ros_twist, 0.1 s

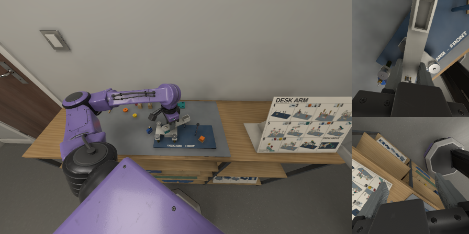R 391 -335 301, 0 0 -100, -99 10 0, 94. L 387 258 106, 0 0 -100, -49 -87 0, 31. Base. Head 34 52. Camera 113 42 613, 52 34 -78, 56 -83 0

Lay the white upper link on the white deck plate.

right_twist: {linear: {x: 0.000, y: 0.000, z: 0.000}, angular: {x: 0.00, y: 0.00, z: 0.00}}
right_gripper: {position: 0.094}
left_twist: {linear: {x: 0.001, y: 0.000, z: -0.004}, angular: {x: 0.00, y: 0.00, z: 0.00}}
left_gripper: {position: 0.000}
cmd_vel: {linear: {x: 0.000, y: 0.000}, angular: {z: 0.00}}
head: {pan: 0.00, tilt: 0.00}
